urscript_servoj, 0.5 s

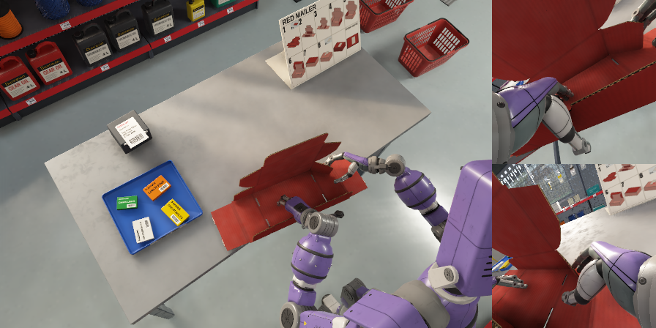R joints 20 25 1 106 66 -55 26, 483 -149 43, 8 84 -53, 99 -12 -4, 52, tips 15 13 124, 21 81 125, 4 80 125, -12 81 122. L joints 40 19 -41 119 3 -93 43, 443 57 16, 0 1 -100, -100 4 0, 96, tips 16 8 122, 21 -106 124, 4 -107 125, -13 -107 122. Torso joints 480. Base. Camera 266 486 1235, 32 -29 -90, -58 -81 6
servoj([0.3568, 0.4305, 0.0232, 1.8415, 1.1606, -0.9661, 0.4588]) # right
rq_move(116) # right
set_thumb([0.015, 0.013, 0.124]) # right
set_index([0.021, 0.081, 0.125]) # right
set_middle([0.004, 0.080, 0.125]) # right
set_ring([-0.012, 0.081, 0.122]) # right
servoj([0.6902, 0.3377, -0.7156, 2.0839, 0.0594, -1.6248, 0.7429]) # left
rq_move(0) # left
set_thumb([0.016, 0.008, 0.122]) # left
set_index([0.021, -0.106, 0.124]) # left
set_middle([0.004, -0.107, 0.125]) # left
set_ring([-0.013, -0.107, 0.122]) # left
set_torso([0.480])
set_base([0.000, 0.000, 0.0000])

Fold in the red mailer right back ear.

servoj([0.3281, 0.4112, 0.0172, 1.8844, 1.1177, -0.9504, 0.4918]) # right
rq_move(121) # right
set_thumb([0.016, 0.013, 0.124]) # right
set_index([0.021, 0.078, 0.125]) # right
set_middle([0.004, 0.081, 0.125]) # right
servoj([0.6951, 0.3308, -0.7081, 2.0487, 0.1022, -1.6312, 0.7296]) # left
set_thumb([0.016, 0.008, 0.123]) # left
set_middle([0.006, -0.101, 0.128]) # left
set_ring([-0.012, -0.107, 0.122]) # left
set_base([0.000, 0.000, 0.0001])
